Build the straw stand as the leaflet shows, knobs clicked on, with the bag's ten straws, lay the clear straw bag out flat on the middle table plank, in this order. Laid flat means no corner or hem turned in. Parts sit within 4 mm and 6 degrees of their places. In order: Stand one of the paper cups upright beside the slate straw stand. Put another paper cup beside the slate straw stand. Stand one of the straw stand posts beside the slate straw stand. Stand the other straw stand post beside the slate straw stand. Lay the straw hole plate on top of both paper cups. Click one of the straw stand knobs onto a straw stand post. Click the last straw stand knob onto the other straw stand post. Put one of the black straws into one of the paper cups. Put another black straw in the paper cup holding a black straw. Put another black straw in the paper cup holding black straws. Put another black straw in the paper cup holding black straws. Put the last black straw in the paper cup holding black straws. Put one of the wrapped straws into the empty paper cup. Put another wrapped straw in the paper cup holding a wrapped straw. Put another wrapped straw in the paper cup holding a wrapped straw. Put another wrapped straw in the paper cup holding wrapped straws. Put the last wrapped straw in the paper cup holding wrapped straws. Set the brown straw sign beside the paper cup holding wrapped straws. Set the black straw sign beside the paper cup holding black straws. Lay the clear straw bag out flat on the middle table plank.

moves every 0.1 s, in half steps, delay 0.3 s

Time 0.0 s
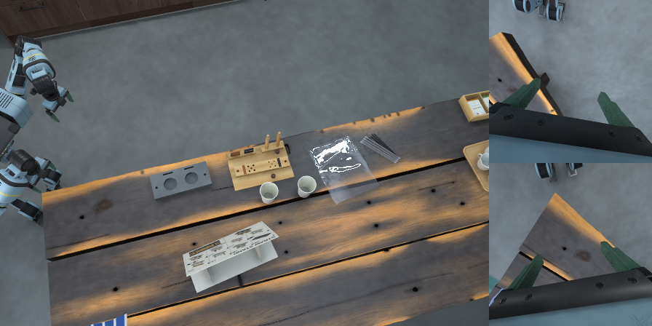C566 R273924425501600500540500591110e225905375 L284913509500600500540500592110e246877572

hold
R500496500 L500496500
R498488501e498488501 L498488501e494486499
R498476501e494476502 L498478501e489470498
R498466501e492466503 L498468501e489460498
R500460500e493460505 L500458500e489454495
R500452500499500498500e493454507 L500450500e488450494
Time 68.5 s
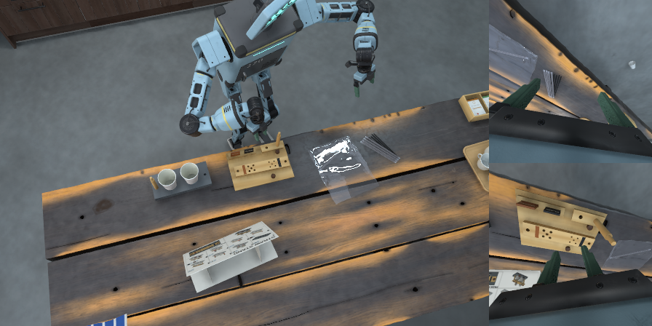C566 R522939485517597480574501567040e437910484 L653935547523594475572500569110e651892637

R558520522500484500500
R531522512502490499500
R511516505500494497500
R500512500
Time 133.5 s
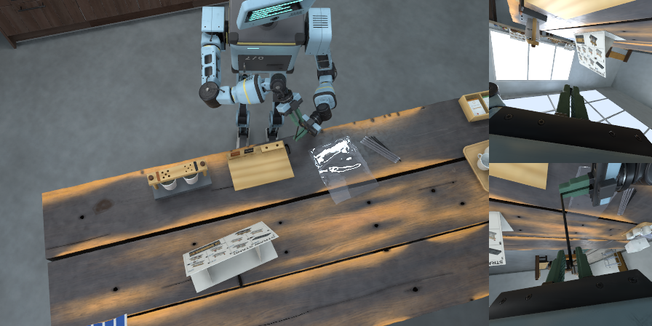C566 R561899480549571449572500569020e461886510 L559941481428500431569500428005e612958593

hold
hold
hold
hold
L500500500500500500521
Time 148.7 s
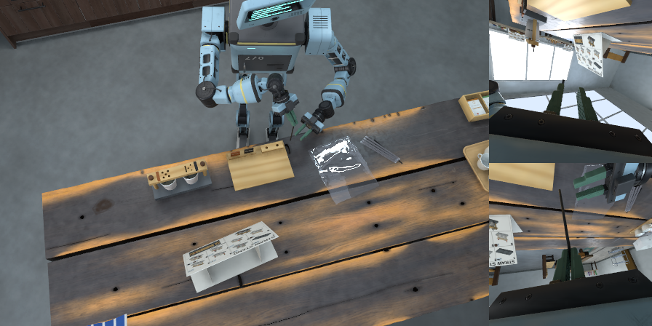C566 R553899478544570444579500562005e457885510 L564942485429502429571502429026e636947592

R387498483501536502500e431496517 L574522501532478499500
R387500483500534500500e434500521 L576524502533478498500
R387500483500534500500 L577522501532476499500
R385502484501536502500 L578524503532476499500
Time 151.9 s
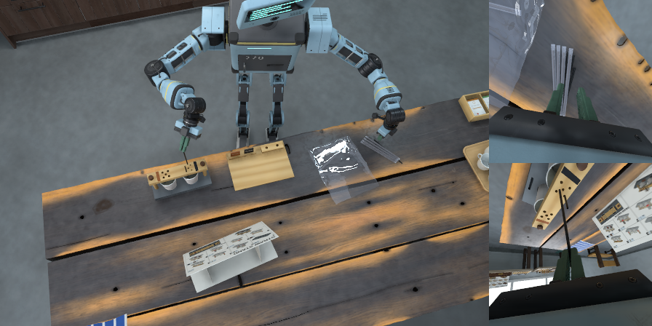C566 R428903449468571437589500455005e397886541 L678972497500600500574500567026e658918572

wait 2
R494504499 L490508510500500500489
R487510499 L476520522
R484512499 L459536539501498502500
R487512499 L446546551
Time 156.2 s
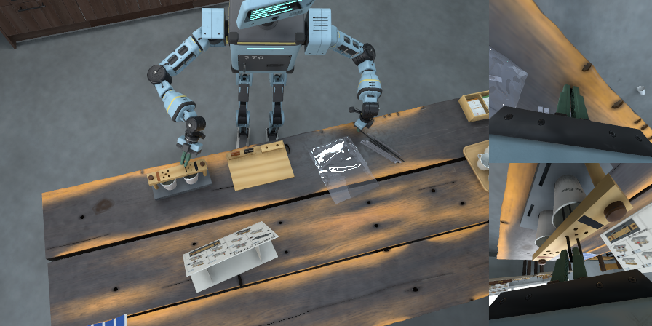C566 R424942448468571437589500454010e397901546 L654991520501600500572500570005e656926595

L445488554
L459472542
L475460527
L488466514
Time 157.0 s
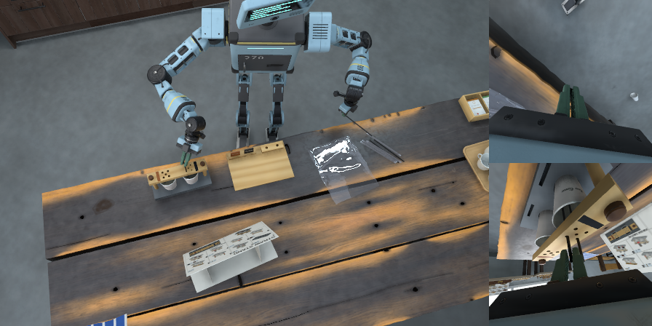C566 R424942448468571437589500454010e397901546 L636983539500600500572500570005e653924614

hold
R508486511500494500500 L491496491496504501500
R517470524500488500523e483480514 L483492483488510501500
R540452538500482500500e478472518 L472486471480514500500
R563444543500476500500 L462482464473518500500
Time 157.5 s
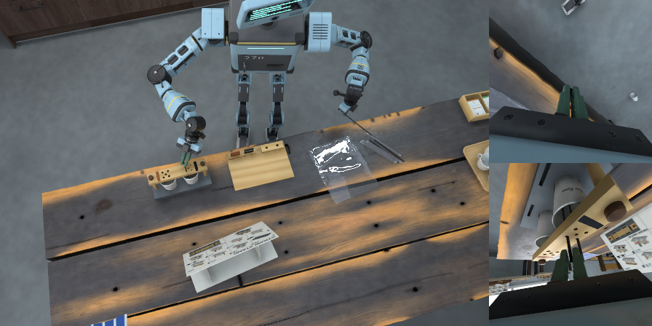C566 R424942448468571437589500454010e397901546 L636982539500600500571500570005e653924614

R587450539500472500500 L455478458468522501500
R601458528500472500500 L455478458470522502500
R607464522502472499500 L455480458470522502500
R607466519502472499500e526494461 L455478458468522501500
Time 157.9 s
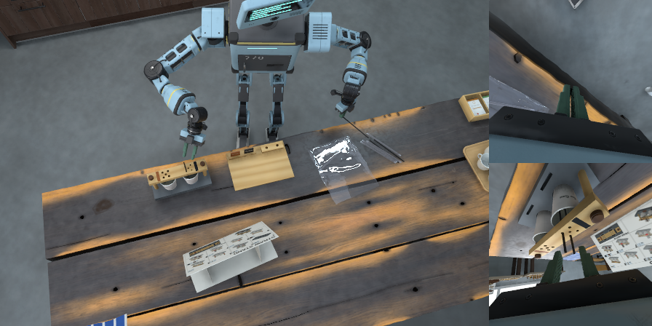C566 R433933455476571433594500466033e393896549 L630979534500599487578509562005e652925615

R608466521500474500500e531492458 L454476459468522501500
R608466524500474500500e536494457 L454476459470522502500
R608464524500472500500e539492455 L454476459470522502500
R607466522500472500500e543492454 L452478461470522502500
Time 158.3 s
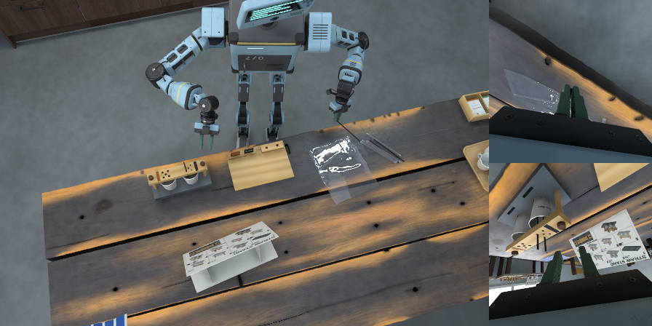C566 R455924461491571430599500487033e397895543 L621974525495594465587521545005e650927616

R607466522502472499500e549492452 L452476461468522501500
R610464522502472499500e554488452 L452474461468522501500
R608468524500474500500e558488454 L452476463470522502500
R607464522499474498500e562486456 L453472462470522502500
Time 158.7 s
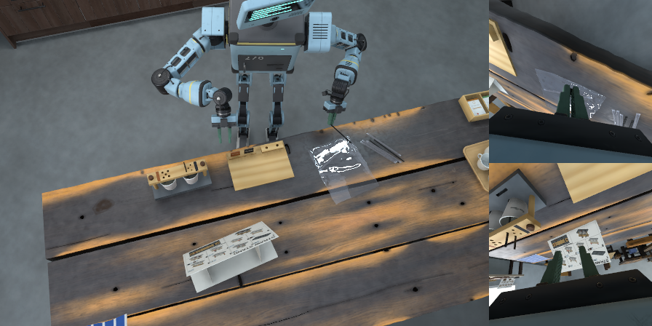C566 R478917466504571429600501507033e405894534 L610969516487583447592530524005e648930616

R605464523500472500500e564484459 L454474464468522501500
R606468525500472500500e567484459 L451476466468522501500
R606464525499472498500e570478464 L451474466470520502500
R606468525502472499500 L451474466471520501500
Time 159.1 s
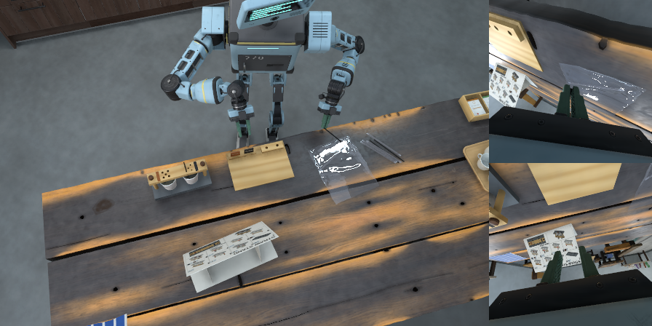C566 R502909471519570432596500526033e418891523 L600964507476569432594533501005e646933615

R606462525500472500500 L451472466470522502500
R606466525500474500500 L452474468470522502500
R606466525499474498500 L452474468468522501500
R601468524500474497500e573474485 L452474468470522499500
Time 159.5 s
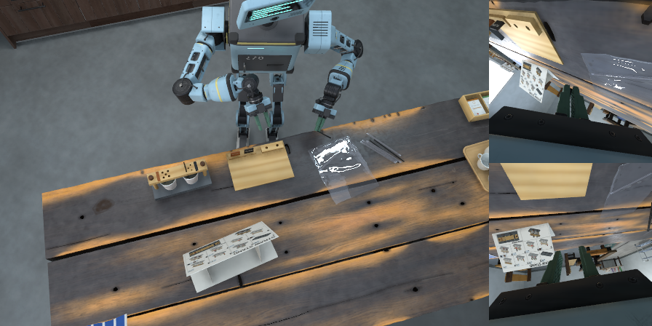C566 R524902477532571437589500546033e433887516 L590958500465552422593531479005e644936611

R583472519500478500500 L451472469471522501500
R560480516500484500500 L452472471470522502500
R537486510499490498500 L452474471468522501500
R521492505499494498500 L452474471470522499500
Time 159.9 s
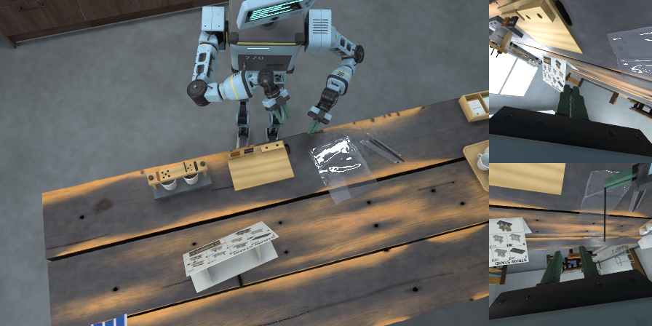C566 R547895482544571445578500562033e450882511 L579952493452534419587524458005e645937603

R508496501 L452474471471522501500
R503498500 L454476474471522501500
R502500499 L465480478478518501500
L474486484484512502500
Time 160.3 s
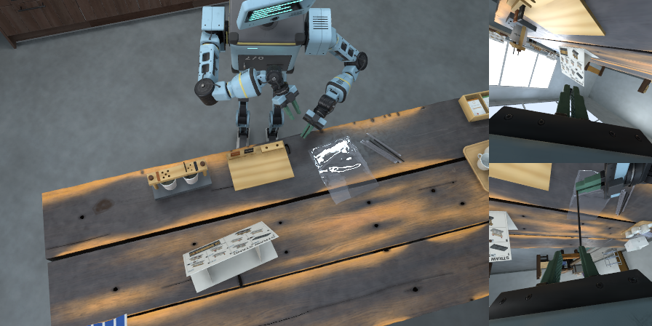C566 R557891485549571448573500569033e457880510 L568946486439515423579513440005e648936591

L484492492490506500500
L490496497494504499500
L496498498
hold
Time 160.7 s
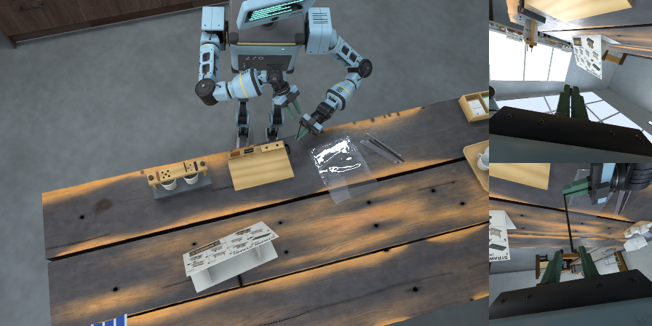C566 R557891485549570449572500569033e458880510 L560942481429502430570502429005e650932578

hold
hold
hold
R505510494500500500488
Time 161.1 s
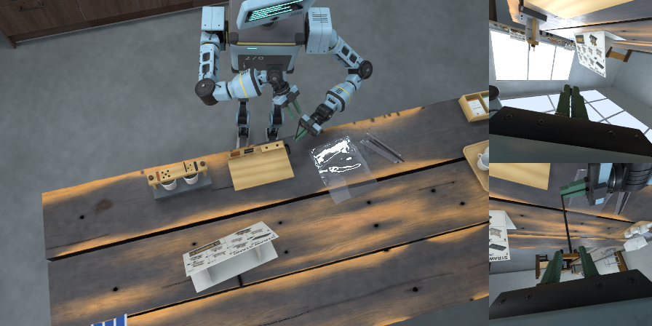C566 R557891485549570448572500569033e458880510 L559942481428500431569500428005e650932576

R512520486
R520528480
R521530478
R518528480
R512520486
R507510493
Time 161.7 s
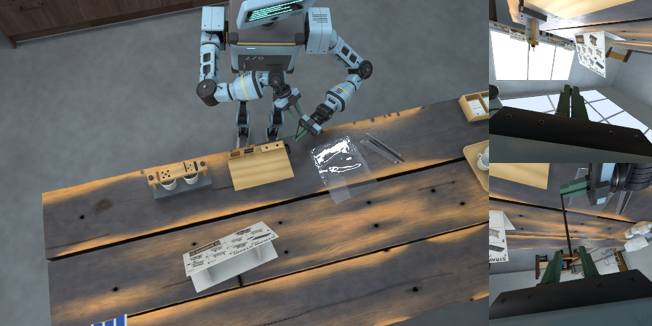C566 R560895482549571449572500569033e459882510 L559942481428501431569500428005e650932576

hold
hold
R501500502500500500480
hold
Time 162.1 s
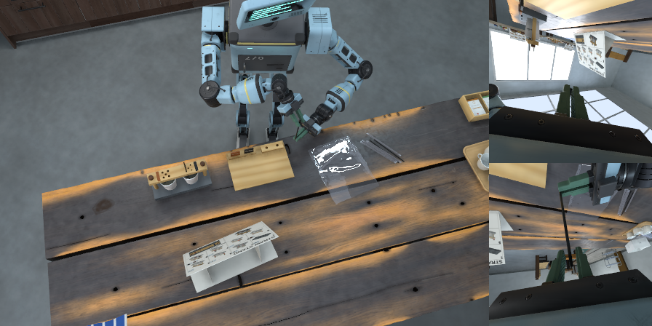C566 R562899479549571449572500569021e462884510 L559942481428501431569500428005e650932576

R500500500
hold
hold
hold
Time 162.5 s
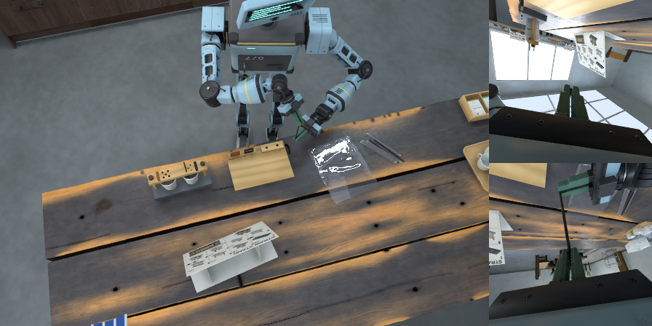C566 R563899479549570448572500569005e462884510 L559942481428501431569500428005e650932576

L500500500500500500521
hold
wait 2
R489500498500502500500 L505500507
R470500497500508500500 L517498517
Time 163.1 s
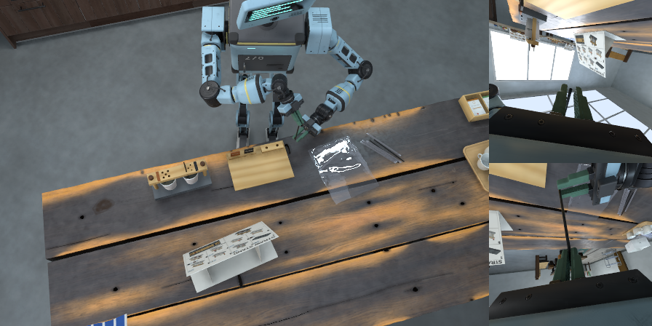C566 R563899479549571448572500569005e462884510 L559942481428501431569500428021e650932576

R441500490502518499500 L530500525504498499500
R411500485501528502500e442498505 L541506527513492501500
R392500484501532502500e430494508 L553510519522484499500
R387498483500534500500e427496511 L566516507528480497500
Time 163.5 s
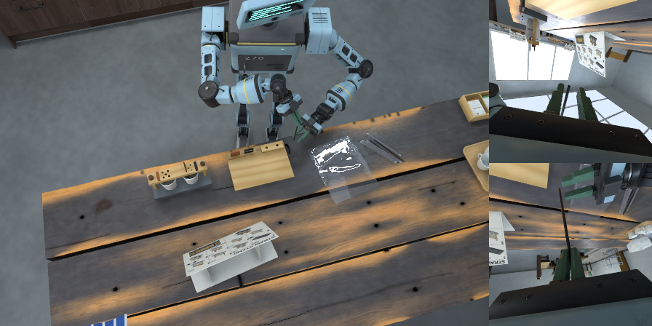C566 R561899479548570448573500568005e460884510 L560942482428501431569500428026e652931578

R387502483500536500500e431502513 L576522500530478498500
R386500481501536502500e433500516 L582524498532476499500
R387498483500534503500e435498519 L580522499532478499500
R385498484500536503500e436498524 L580522499532478499500
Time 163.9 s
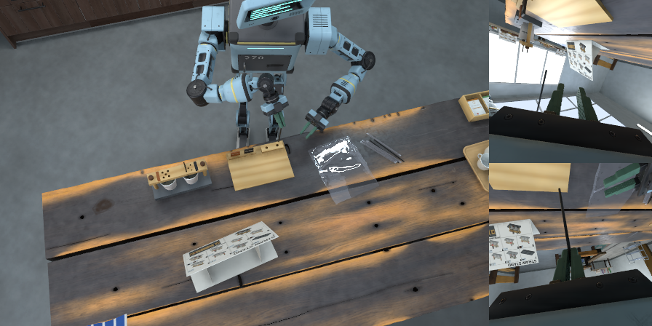C566 R538899475535571438587500549005e445884512 L572943486435512425576510436026e655928588

R384500482500536500500e435500527 L580522499532476499500
R385498484500536500500e438498530 L582522501530476498500
R385502484501536502500e441500530 L580524502530478498500
R386496486500534500500e444498532 L582520501530478498500e515472507
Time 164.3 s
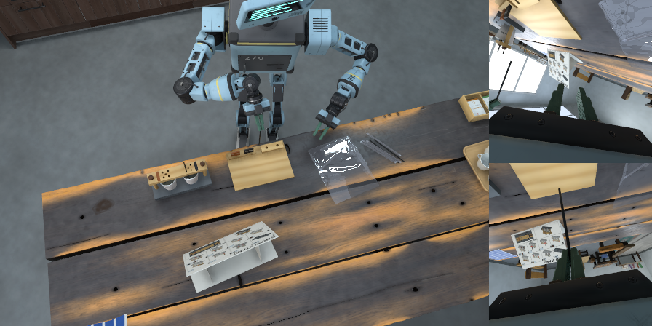C566 R517899472520571432596500528005e431884516 L587948486446528421584521450026e658923596

R386502486501536502500e446500534 L582524501533476498500e516476501
R386500486501536502500e450498533 L578520503532476499500
R386498486498536501500e452498537 L581520503532478499500
R385500487500534500500e454498538 L581522503532478497500
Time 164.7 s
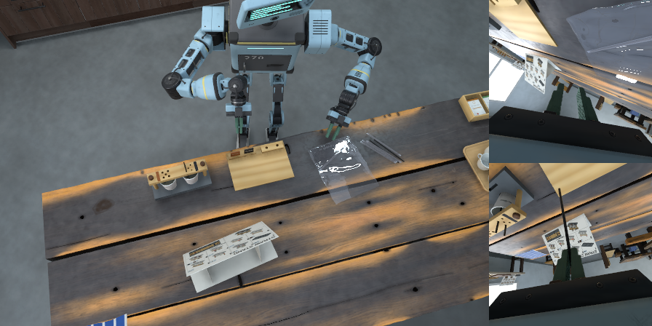C566 R492899468501571429600500502005e417884523 L605953487460547421591529471026e661916599

R388500484500534500500e458498535 L580520505532478497500
R391504482500534500500e468500531 L579522507532476499500
R405504477500528503500e474500526 L580520505532478499500
R420506471e477500524 L581520506532478497500
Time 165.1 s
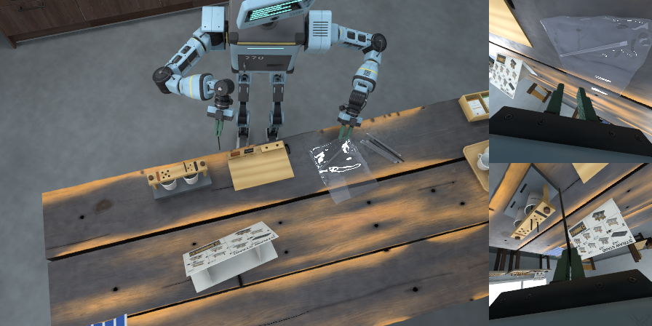C566 R464899465481571432596500473005e407884531 L624958487475567431594533497026e665908597

R434512466500504500500e479504522 L579520507532478497500
R439512463e482504520 L579520507532478499500
R446510462e489502515 L581516506532476499500e504468460
R452514463e493504510 L583518509532476497500
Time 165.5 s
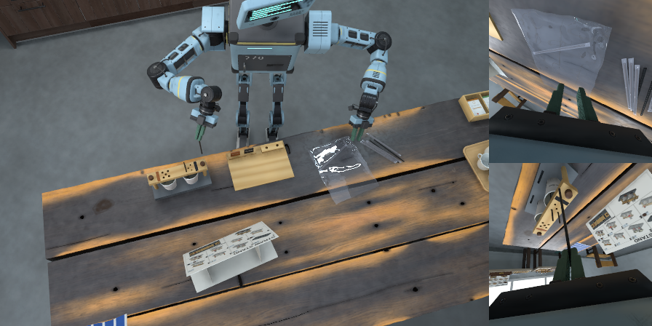C566 R444900460468571437589501455005e400884537 L642963489486583445593530521026e668900592

R462510471 L581518511532478497500
R477508482 L578522513532478499500
R489500491 L577516508530478498500
R494500495 L576518510530478498500
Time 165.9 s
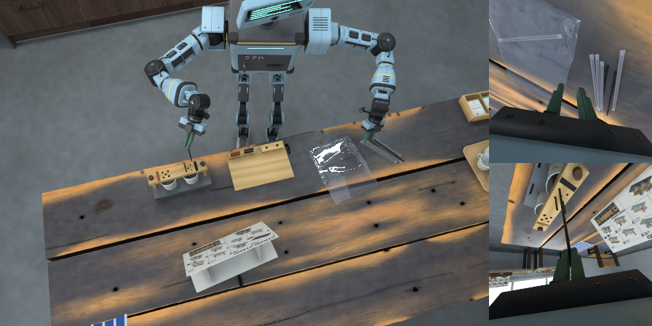C566 R431902452468571437589500455005e397885540 L659966490494593465588521543026e669895584

L567516508529480499500
L552512507523484498500
L533508506516490498500
L520506503509494499500
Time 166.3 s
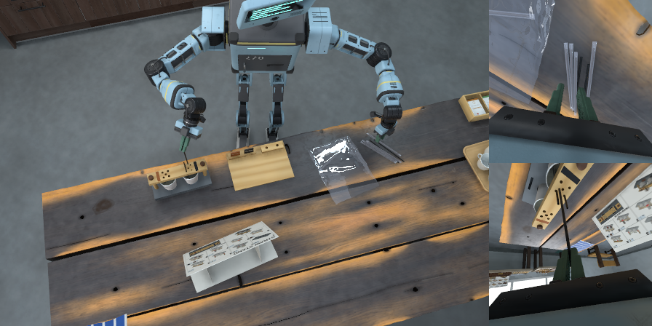C566 R428903449468571437589500455005e397885541 L673970492498599484581511558026e665905576

L511502502
L506502501502498499500
hold
hold
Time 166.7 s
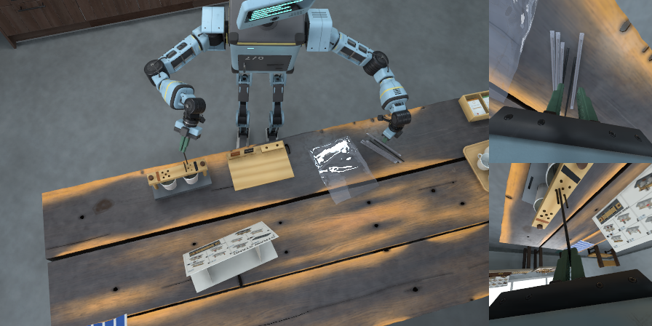C566 R428903449468571437589500455005e397885541 L684972494499600499574501567026e662909568

hold
hold
R504506492 L486508508500500500487
R507514485 L470518519
R504518485 L449532532500498500500
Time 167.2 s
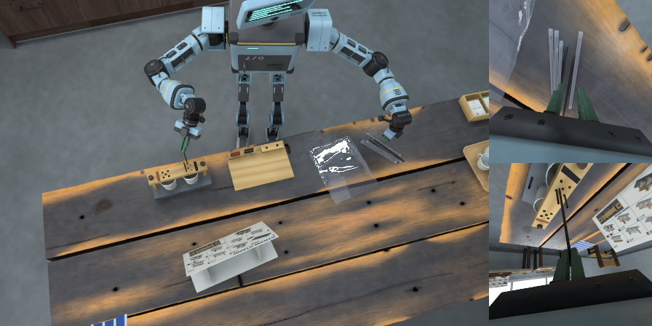C566 R428903449468571437589500455005e397885541 L684973494500600500574500568026e662909567

R501514487 L433544543500496500500
R500514493 L428546547500496500500
R498514497 L434544542
R499510498 L455540527500498500500
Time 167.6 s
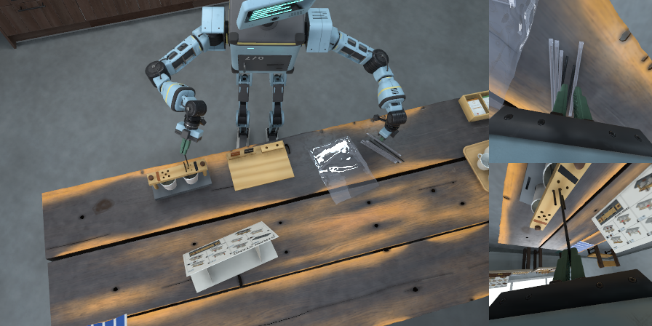C566 R429905447468571437589500455005e398886539 L680975497500600500573500568013e663909572

R500506500 L476538515
L490530507
L497520502
L500512500
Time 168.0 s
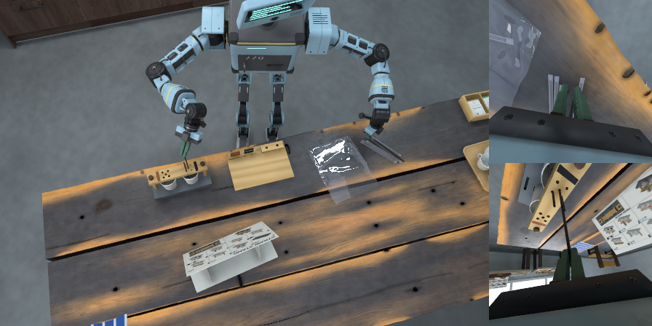C566 R428908445468571437589500455005e399887539 L665986506501600500572500570013e665908580

hold
L500502500
hold
hold
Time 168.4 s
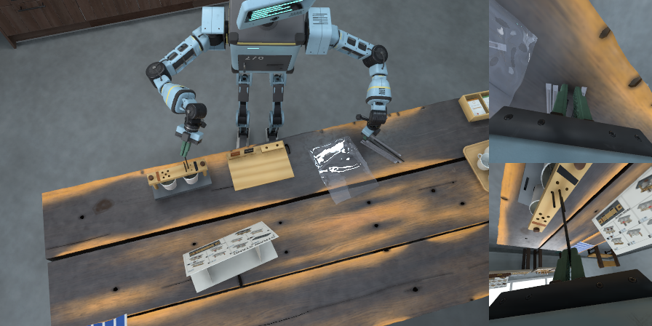C566 R428909445468571437589500455005e399887539 L664991507500600500571500570013e664911580

R500514500 L505500494
R500530500 L512500486
R500544500 L517500483
R500548500 L519500482
R501556502e499516506 L516500484
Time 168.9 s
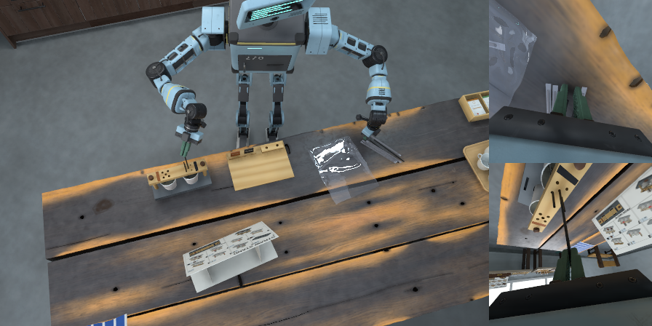C566 R428909445468571437589500455005e399888539 L664991507500600500571500570013e663911580

R500562500e499518506 L513500488500500500487
R500566500e501522504 L509500491
R500566500
R501562502
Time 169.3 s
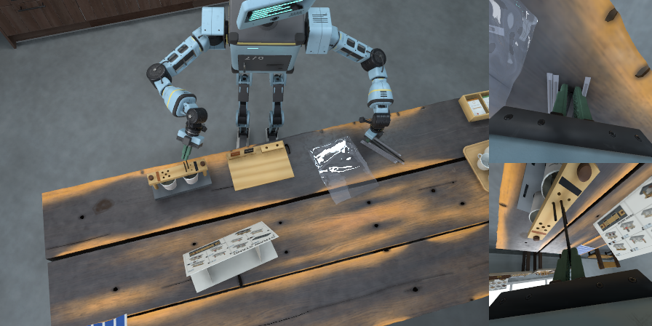C566 R429920445468571437589500455005e398892540 L668991503500600500571500570013e662914577

R501560502
R500548500
R500534500500500500514
R502516499500500500505
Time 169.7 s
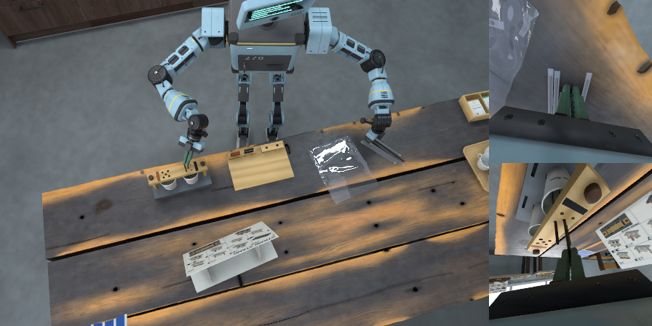C566 R428934445468571437589500455005e399897541 L669991502500600500571500570005e661914576

hold
R500500500
hold
hold
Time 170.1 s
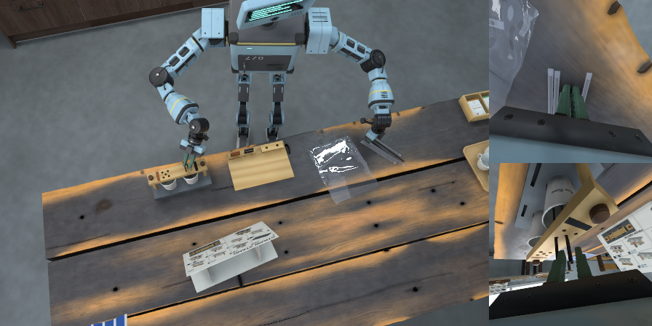C566 R429942445468571437589500455015e399900542 L669991502500600500571500570005e661914576

L486500515
L471500531
L455500547
L443500558
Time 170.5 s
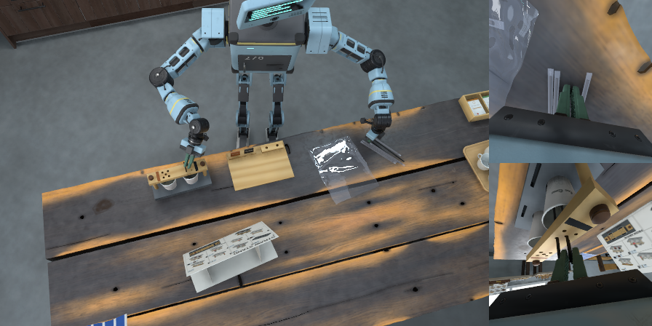C566 R429942445468571437589500455010e399900542 L669991502500600500571500570005e661914576

L435500564
L435498564e522438524
L438496561
L444488555
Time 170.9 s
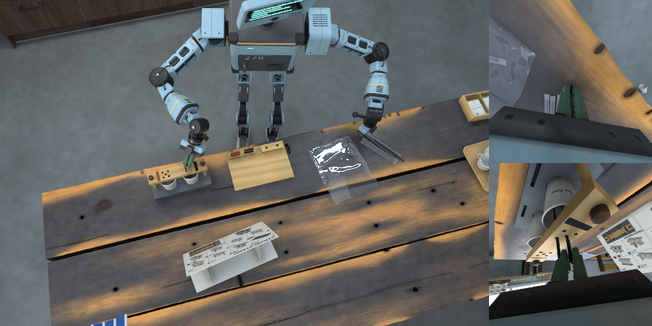C566 R429942445468571437589500455010e399900542 L658991513501600500571500570005e665908583

L459472542
L474458526
L484464512
L492478506
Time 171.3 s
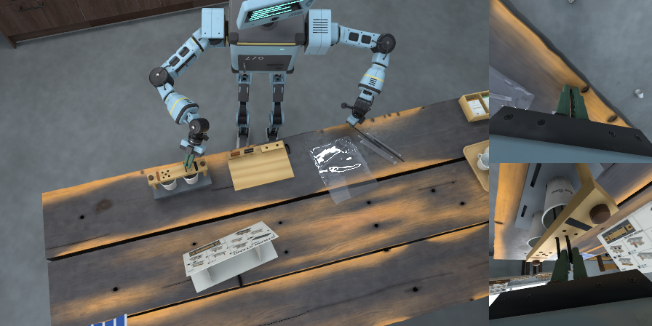C566 R429942445468571437589500455010e399900542 L645989526500600500571500570005e669894586

L498488504
hold
L500498500
hold
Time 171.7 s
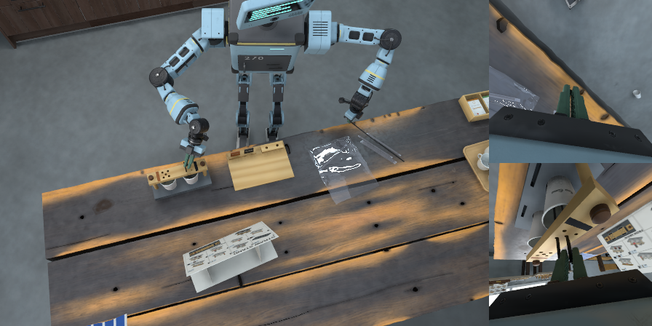C566 R429942445468571437589500455010e399900542 L642983529500600500571500570005e670876578

hold
R507486513500496500500 L493496493494504499500
R517470524500490500523 L482492486488510501500
R538454536500482500500 L469486478480514500500
R560446546500476500500e483474514 L457482471473518500500
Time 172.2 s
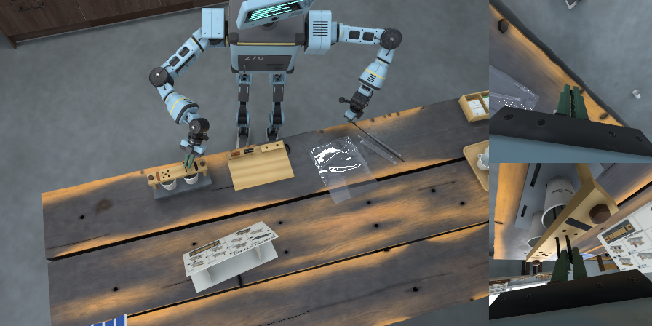C566 R429942445468571437589500455010e399900542 L642982529500600500571500570005e670874577

R584450541502472499500e494476499 L451478466471522501500
R597460529502472499500e510488483 L450478467470522502500
R605468523502472499500e521496470 L450480467470522502500
R605462523500472500500e524494468 L450476464468522501500
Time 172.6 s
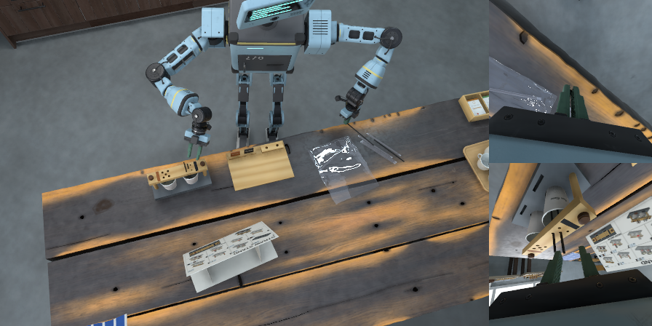C566 R439931454478570433595500469033e396897545 L635978523499599484579511560005e670872577

R605466526500472500500e529494465 L450478467470522502500
R605464523500472500500e535492463 L450476467470522502500
R605468523500474500500e540492459 L450478467470522499500
R605464523500474500500 L450476467470522499500
